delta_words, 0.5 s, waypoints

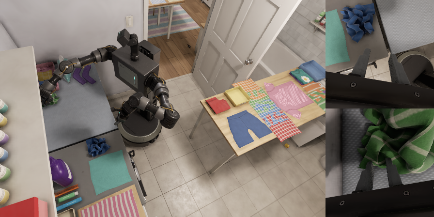R -869 1378 914, -28 94 19, 73 8 68, 25. L -222 1167 662, -50 87 -5, 6 9 99, 38. Base. Camera 2238, 8 83 56, 100 -9 0

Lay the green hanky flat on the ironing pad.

R down 1 tipaway 0 close 8 L down 1 near 1 tipaway 0 B500500500
